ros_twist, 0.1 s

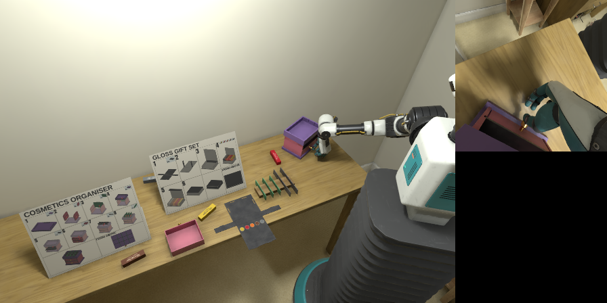R 288 -543 810, 48 -29 -83, -71 42 -56, 14, tips 15 33 124, 24 62 126, 6 62 125, -10 40 67, -22 39 59. Base. Camera 460 744 1981, 18 -70 -69, -97 -24 -2

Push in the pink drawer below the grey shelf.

twist: {linear: {x: -0.043, y: 0.026, z: 0.020}, angular: {x: 0.01, y: 0.00, z: -0.05}}
gripper: {position: 0.017}
thumb: {thumb_x: -0.008, thumb_y: -0.015, thumb_z: -0.008}
index: {index_x: 0.000, index_y: 0.000, index_z: 0.000}
middle: {middle_x: 0.000, middle_y: 0.000, middle_z: 0.000}
ring: {ring_x: 0.000, ring_y: 0.000, ring_z: 0.000}
little: {little_x: 0.000, little_y: 0.000, little_z: 0.000}
cmd_vel: {linear: {x: 0.000, y: 0.000}, angular: {z: 0.00}}
